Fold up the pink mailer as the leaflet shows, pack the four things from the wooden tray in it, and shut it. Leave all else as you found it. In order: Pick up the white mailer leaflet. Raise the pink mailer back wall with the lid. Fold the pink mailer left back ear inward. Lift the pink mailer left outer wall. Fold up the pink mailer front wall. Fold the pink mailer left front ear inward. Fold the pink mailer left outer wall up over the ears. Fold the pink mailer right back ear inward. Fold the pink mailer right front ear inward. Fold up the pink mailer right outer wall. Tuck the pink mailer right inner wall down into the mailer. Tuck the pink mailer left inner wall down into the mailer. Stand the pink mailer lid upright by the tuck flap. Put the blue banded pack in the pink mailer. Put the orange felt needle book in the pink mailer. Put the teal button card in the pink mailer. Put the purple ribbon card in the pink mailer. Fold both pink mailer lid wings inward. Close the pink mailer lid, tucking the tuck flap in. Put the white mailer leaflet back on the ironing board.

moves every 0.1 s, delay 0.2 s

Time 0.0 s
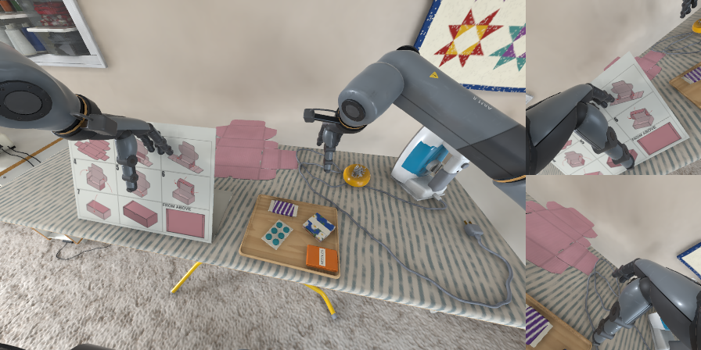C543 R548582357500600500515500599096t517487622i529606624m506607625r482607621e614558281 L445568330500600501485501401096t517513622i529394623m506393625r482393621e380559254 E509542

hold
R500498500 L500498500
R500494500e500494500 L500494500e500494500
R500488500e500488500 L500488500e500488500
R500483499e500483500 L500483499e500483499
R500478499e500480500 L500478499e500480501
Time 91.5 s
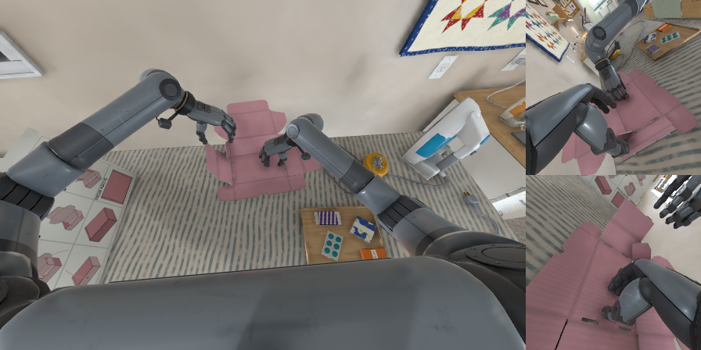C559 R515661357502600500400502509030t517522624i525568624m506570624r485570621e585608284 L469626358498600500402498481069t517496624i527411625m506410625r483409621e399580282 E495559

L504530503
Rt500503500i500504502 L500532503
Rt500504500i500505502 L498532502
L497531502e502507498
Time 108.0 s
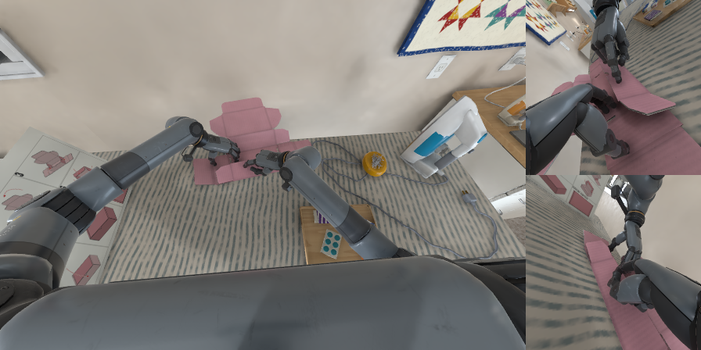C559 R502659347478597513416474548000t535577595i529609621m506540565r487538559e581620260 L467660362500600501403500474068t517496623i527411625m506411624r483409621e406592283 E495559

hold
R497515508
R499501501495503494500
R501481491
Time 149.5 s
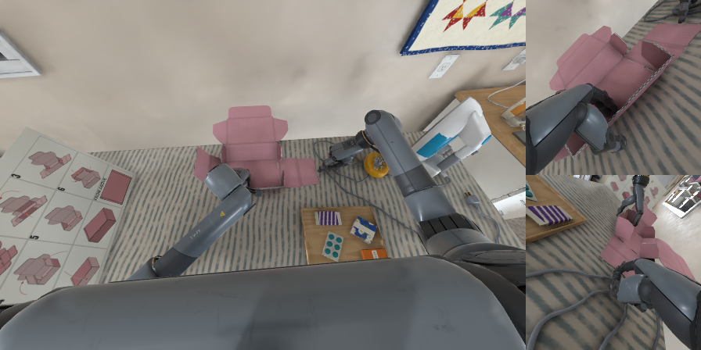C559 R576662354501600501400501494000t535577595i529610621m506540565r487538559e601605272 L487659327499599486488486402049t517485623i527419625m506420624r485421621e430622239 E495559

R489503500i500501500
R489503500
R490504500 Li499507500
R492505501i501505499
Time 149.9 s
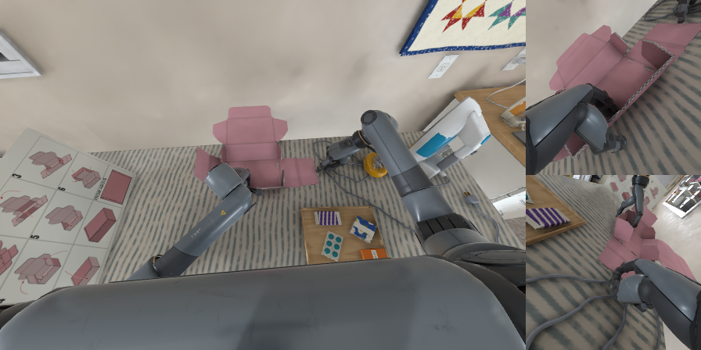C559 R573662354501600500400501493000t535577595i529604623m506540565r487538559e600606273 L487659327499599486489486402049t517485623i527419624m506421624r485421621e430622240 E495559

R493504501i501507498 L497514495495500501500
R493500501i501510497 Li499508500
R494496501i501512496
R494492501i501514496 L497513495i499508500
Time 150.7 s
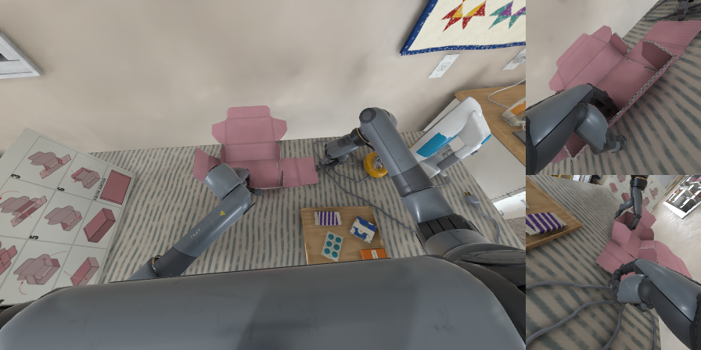C559 R570658353503600500400503493000t535577595i528600624m506540565r487538559e601605272 L487659327499599486489486402048t517485623i527421624m506421624r485421621e429622239 E495559

R489489500i502519493 Li499507501
R488490500i502520492
R489493500i502522491
Ri502523491 Lm500498500
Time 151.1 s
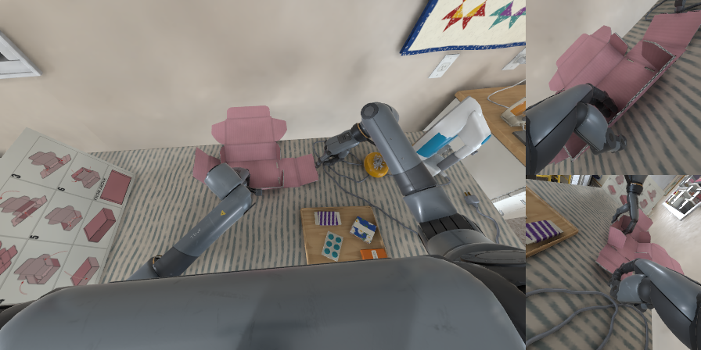C559 R569653353503600500400503494000t535577595i529601623m506540565r487538559e601605272 L487659327499599486490486402047t517485623i526421625m506422625r485421621e430622239 E495559

Ri503524489 L498514495
Ri502518490 Li499507499
Ri501505496
Ri500502498 Lm500499500
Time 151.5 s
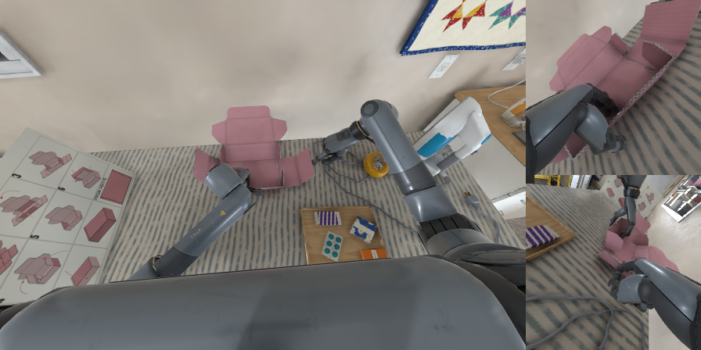C559 R567652353502600500400502493000t535577595i531623615m506540565r487538559e601605272 L487659327500599486489486402048t517485623i526422625m506420625r485421621e430622239 E495559

Ri500501498
R500498499i500500498
R500497498i500500498 Li499506500
R500499499i500499498
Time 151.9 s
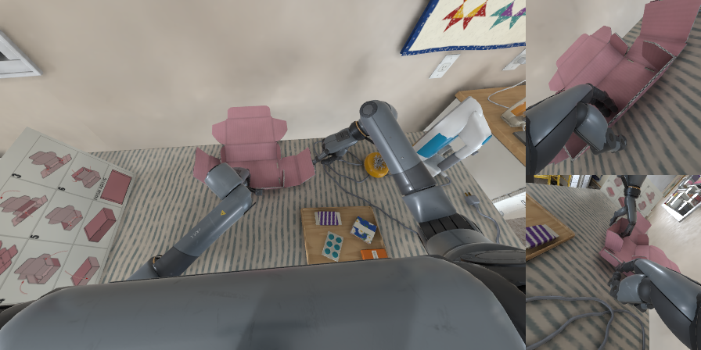C559 R567651353502600500400502493000t535577595i531621616m506540565r487538559e601605272 L487659327499599486489486402047t517485623i526422625m506421624r485421621e430622239 E495559

Ri500503497
R499500501i500501499 Li499505500
Ri500499501 Lm500499501
hold
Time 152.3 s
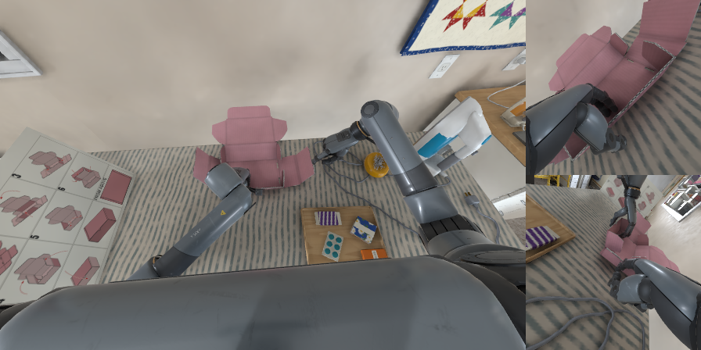C559 R567651353502600500400502494000t535577595i531620614m506540565r487538559e602605271 L487659327499599486489486402047t517485623i526422625m506421624r485421621e430622239 E495559

R498504502500500502500i500497502
R495511506500500507500
R492518507500500510500i500498502
R490521504500500510500i500498502
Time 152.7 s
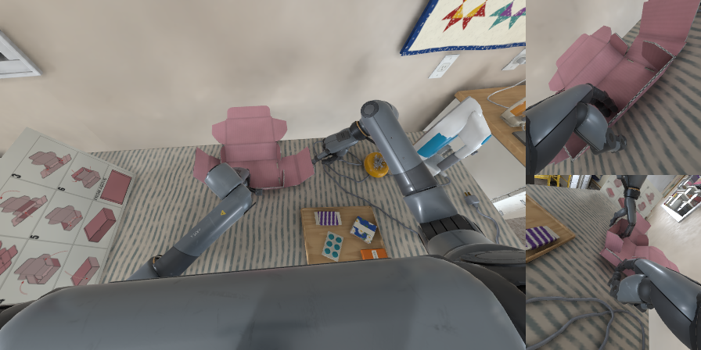C559 R566652353499600500400499493000t535577595i530617616m506540565r487538559e601606272 L487659327499599486489486402048t517485623i526421625m506421624r485421621e430622240 E495559

R489520501500500508500i500498501
R487518499500500505500i500498501 Lm500499501
R487515499i500497501 Li500504500
R488510500i500498501
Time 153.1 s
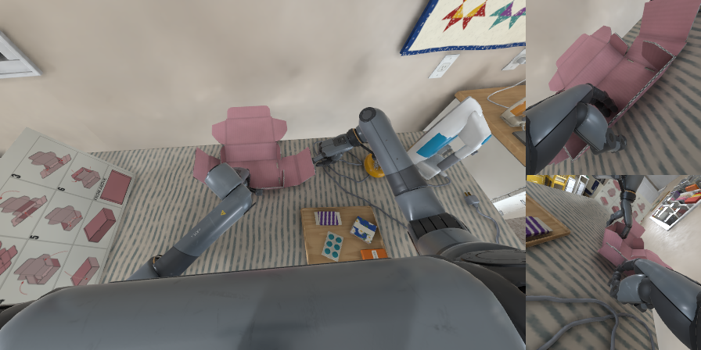C559 R562661354486599499401485493000t535577595i530614619m506540565r487538559e596608273 L487659327499599486489486402047t517485623i526422625m506421624r485421621e430622239 E495559

R490505500500500498500i500497502
R490501500i500497502
R491498500
R494494500
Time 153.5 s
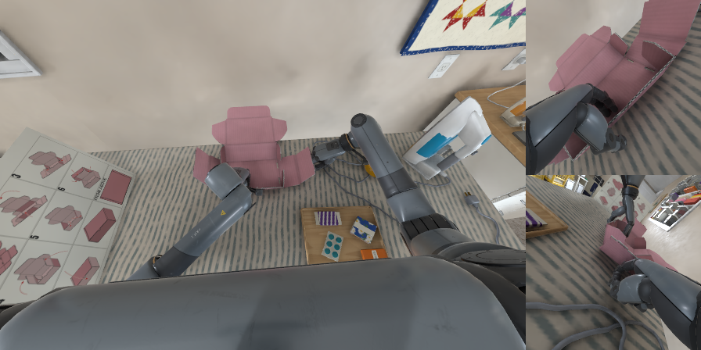C559 R557664354486599499401486493000t535577595i530610621m506540565r487538559e594609273 L487659327499599486489486402047t517485623i526422625m506421624r485421621e430622239 E495559

R496490500
R497489500
R497489501 Li500503500
R497489501
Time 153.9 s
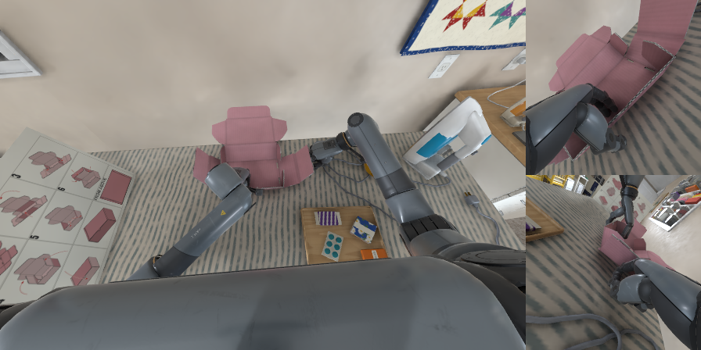C559 R555661354486599499401486493000t535577595i529608622m506540565r487538559e595609273 L487659327499599486489486402047t517485623i526422625m506421624r485421621e430622240 E495559

R495489501i500501499
R493490500
R489491500i500502499
R485494500i500503498
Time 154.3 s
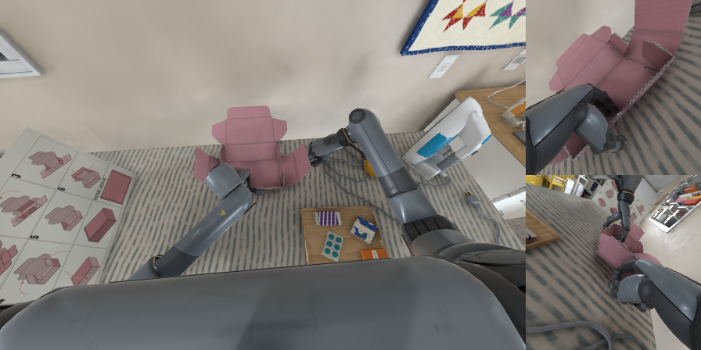C559 R553656354486599500401486493000t535577595i529608622m506540565r487538559e595609273 L487659327499599486489486402048t517485623i526421624m506421624r485421621e430622240 E495559

R481497500i500504498
R479498500 Lm500500501
R479498499i500502499
R481496499 Li500503501
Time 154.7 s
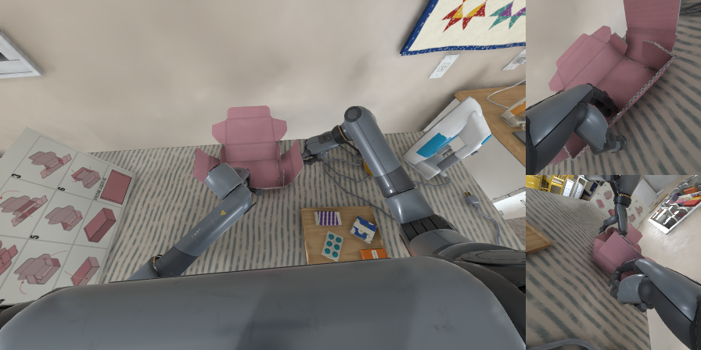C559 R546654353486599499401486493000t535577595i529609620m506540565r487538559e593610273 L487659327499599486489486402048t517485623i526421624m506421624r485421621e430622240 E495559

R483497499i500502500
R485498500
R486500500
R487501500i501505498
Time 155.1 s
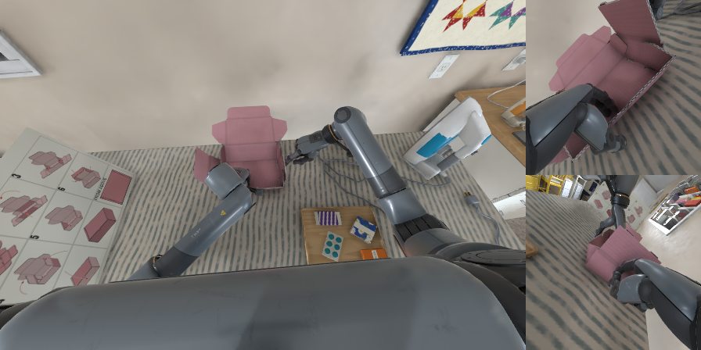C559 R539652353486599499401486493000t535577595i529608621m506540565r487538559e591611274 L487659327499599486489486402048t517485623i526422625m506421625r485421621e430622240 E495559

R489502501
R492502501 Li500502500
Ri501508497
Ri501509497
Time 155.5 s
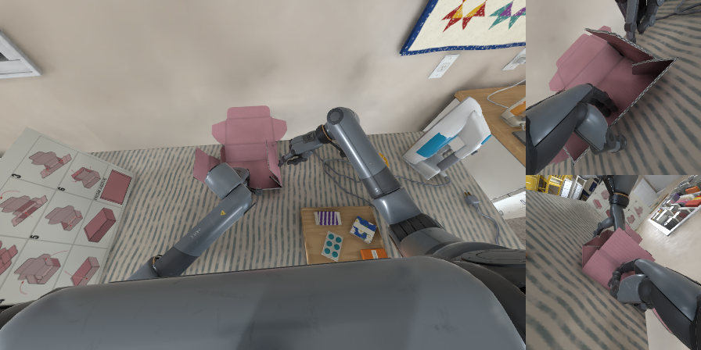C559 R534652352486599499401486493000t535577595i529606622m506540565r487538559e589611274 L487659327499599486489486402048t517485623i526421625m506421625r485421621e430622240 E495559

R508499502
R529495503i501510496
R544487504i501507496
R544475503i501505498
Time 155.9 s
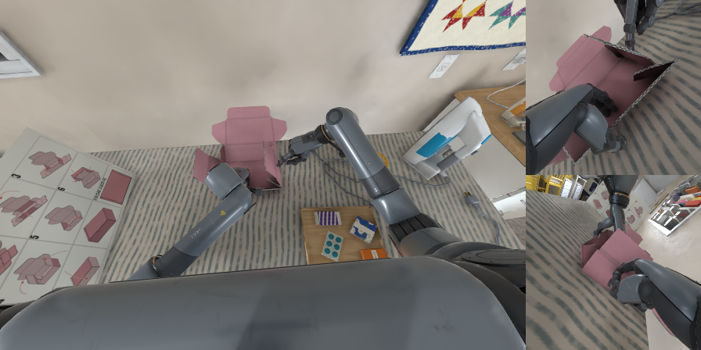C559 R537652353486599499401486493000t535577595i530612620m506540565r487538559e592610274 L487659327499599486489486402048t517485623i526421625m506421625r485421621e430622239 E495559

R533463501499501501500i500499500
R519454500499502502500i499494502
R510447499500502502500i499494502
R507446498500502502500i500497502
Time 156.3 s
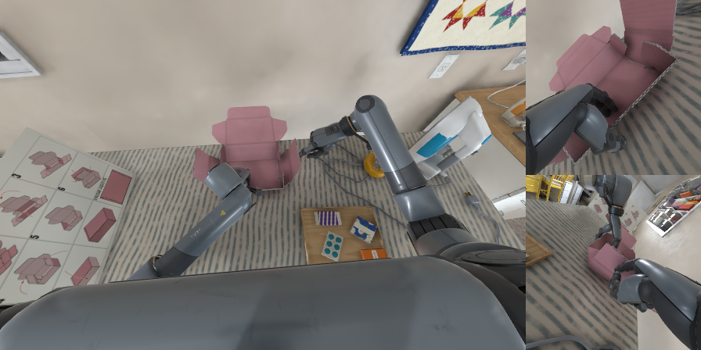C559 R554639353485599500401485494000t535577595i530615618m506540565r487538559e599606273 L487659327499599486489486402048t517485623i526421625m506421625r485421621e430622240 E495559

R506456499i500498501e504493506 Li500501500m500501501
R502479500
R499496501
R499501501499500500500
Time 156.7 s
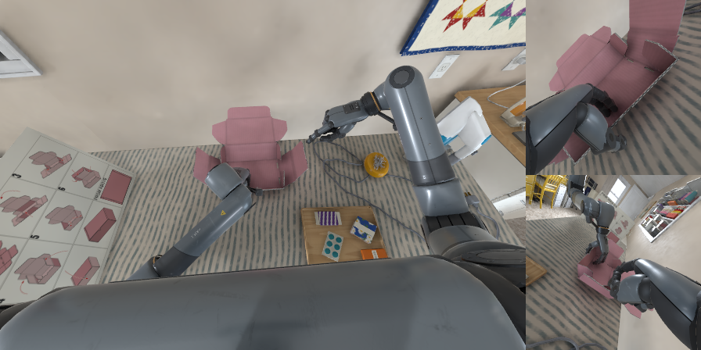C559 R557619352483599501402483497000t535577595i530610621m506540565r487538559e602603275 L487659327499599486489486402048t517485623i526421625m506420625r485421621e430622240 E495559

hold
Rt500499501
Rt499486514i500499501m500499510r500499504
Rt495462527i500498502m500509537r501498523
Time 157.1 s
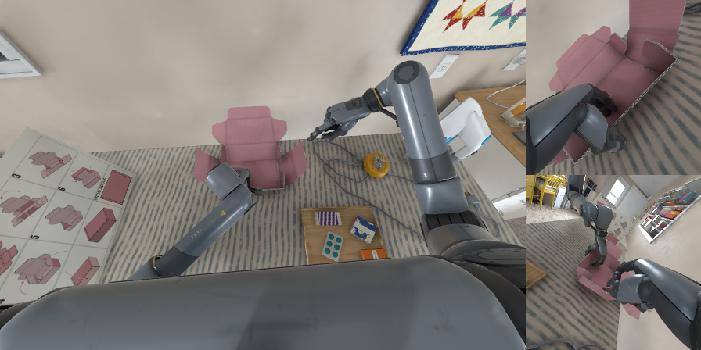C559 R557618352483599500402483497000t535577595i530610621m506540565r487538559e602603275 L487659327499599486489486402048t517485623i526421625m506421625r485421621e430622240 E495559

Rt488427527i500497503m500537555r499524555
Rt486432515m500559545r496561556
Rt487449500m500551521r495563534
Rt492474495m500528503r496545506
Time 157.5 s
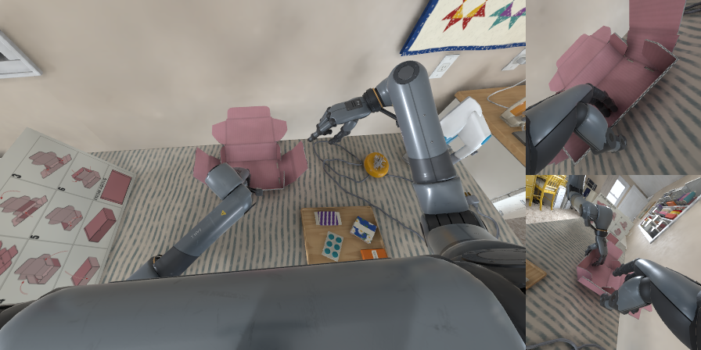C559 R557618352483599500402483497060t525513627i529607623m506572621r486560616e602603275 L487659327499599486489486402048t517485623i526421625m506421625r485421621e430622240 E495559

Rm500516500r498519498
Rr499509498
hold
R497502502t500504502i499495501m500493500r500496499
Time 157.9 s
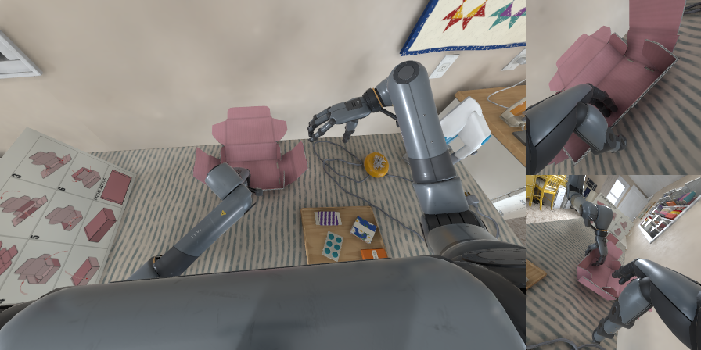C559 R557618352483599500402483497096t517487622i529605624m506606625r482605622e602603275 L487659327499599486489486402048t517485623i526421625m506421625r485421621e430622240 E495559

R491504504499500499500t500510502i499489501m500488500r501489500
R485505506498500498500t500513501i499490500r501488500
R484506507498500498500t500512501i499492499m500489500r501488500
R484506507499500498500i499492499m500489499r501488500
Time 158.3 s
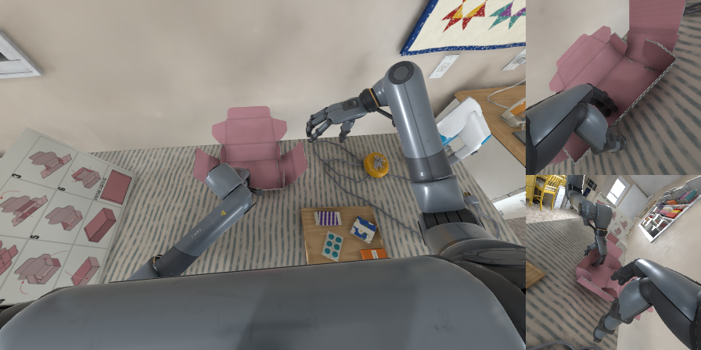C559 R553620353484599498401484497083t517495623i528593626m506596625r483596621e601603277 L487659327499599486489486402048t517485623i526421625m506421625r485421621e430622240 E495559

R484506506499500498500i499489500m500489500r501488500 Li500500501
R484506506499500498500t499503498i499489500m500488500r501488500
R484506506499500498500t499508499i499488500m500488500r501488500
R484506506498500498500t500510500i499488500m500488500r501488500
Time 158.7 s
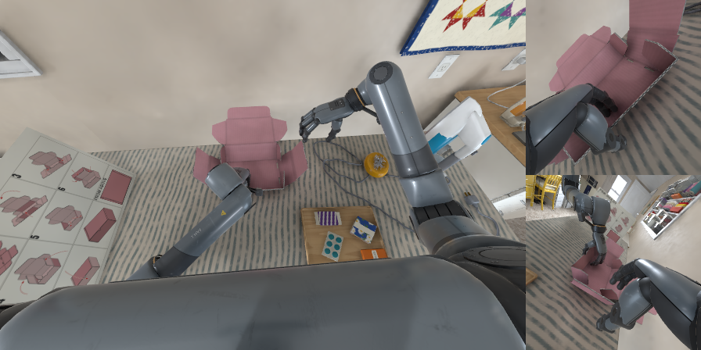C559 R547622356487599496401487497061t517504624i527582625m506582625r484581621e598603281 L487659327499599486489486402048t517485623i526421625m506420625r485421621e430622240 E495559

R484505506498499498500t500511500i499489500m500489500r501493500 Lm500502500
R485506506499499498500t500511500i499494500m500495500r500495500
R484506506499500498500t500511500i500497500m500496500r500497500
R484506506499500498500t500501500i500497500
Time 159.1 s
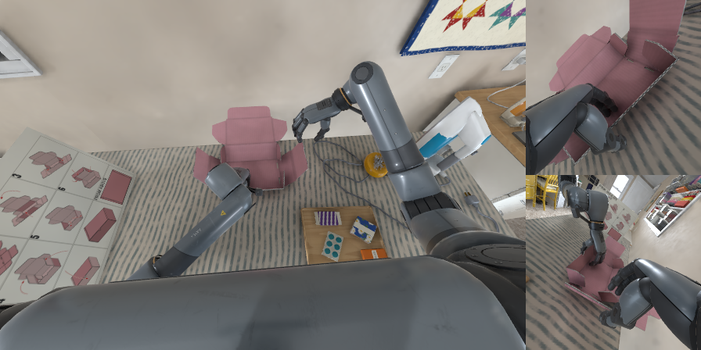C559 R540625358491599494401490496035t517517624i525568625m506569625r485570621e594602285 L487659327499599486489486402047t517485623i526421625m506421625r485421621e430622240 E495559

R485506507499500498500t501510498i499493498m500495499 Li500501500
R485506506498500498500t500504500i500500499m500500499 Li500501500m500499500
R484506506498500498500t500507499i500498499m500499499
R484506506499500498500t501513497i500495499m500497499 Lm500498500
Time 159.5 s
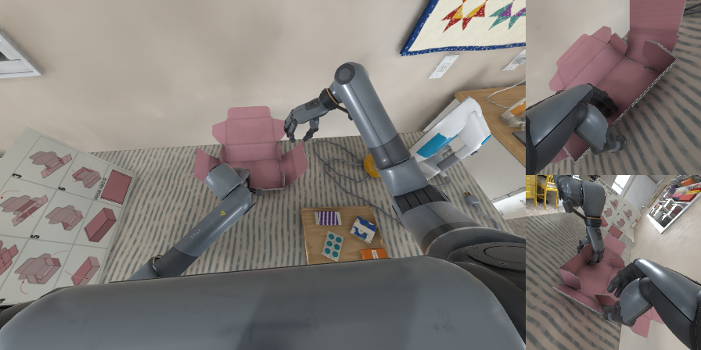C559 R534627360494599491400493497022t517526623i525563624m506565624r486568621e590602289 L487659327499599486489486402047t517485623i527421625m506422625r485421621e430622239 E495559

R484506507499500498500t500501500i500502501m500501501
R484506507499500498500t500496501
R485506506499500498500 Lm500498500
R485507506498500498500
